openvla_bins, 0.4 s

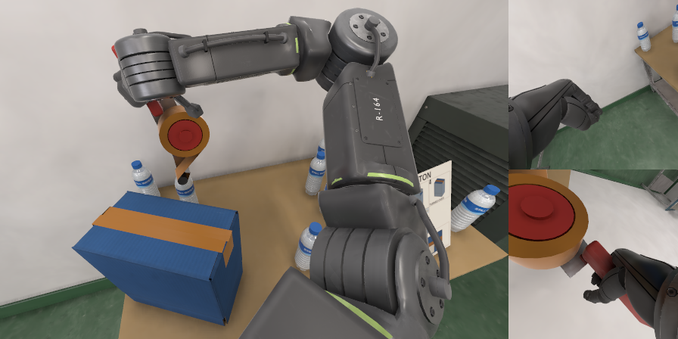R -214 -181 438, -3 -59 81, -87 42 27, 0, tips 8 23 105, 20 32 75, 4 26 68, -7 21 69, -16 27 73. L -549 201 154, 0 75 66, 50 57 -65, 0, tips 10 -37 102, 18 -41 105, 3 -42 106, -11 -42 102, -23 -44 92. Base. Head -50 41. Camera 657, 0 -75 -66

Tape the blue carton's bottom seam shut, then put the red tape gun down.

168 158 187 76 155 188 2 128 128 128 128 128 128 128 128 128 128 128 128 128 128 128 128 128 128 128 128 128 0 128 128 128 128 128 128 128 128 128 128 128 128 128 128 128 128 128 128 128 128
